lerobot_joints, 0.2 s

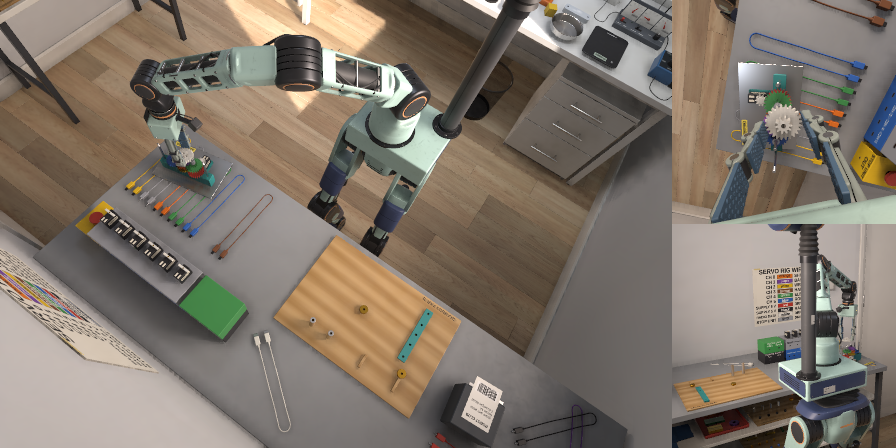R joints 26 53 -38 75 33 64 -8, 433 -444 167, -1 1 -100, 86 51 0, 50. Torso joints 405. Base. Camera 781 187 1173, -39 -14 -91, -56 82 11
{"j1.pos": 26.0, "j2.pos": 52.7, "j3.pos": -38.1, "j4.pos": 74.6, "j5.pos": 33.0, "j6.pos": 64.2, "j7.pos": -8.0, "grip.pos": 36, "t1.pos": 405.1, "forward.pos": 0.0, "left.pos": 0.0, "turn_left.pos": 0.0}

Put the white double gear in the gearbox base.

{"j1.pos": 31.2, "j2.pos": 57.1, "j3.pos": -37.2, "j4.pos": 65.5, "j5.pos": 33.4, "j6.pos": 67.3, "j7.pos": -7.8, "grip.pos": 32, "t1.pos": 405.0, "forward.pos": -0.1, "left.pos": 0.1, "turn_left.pos": 0.0}
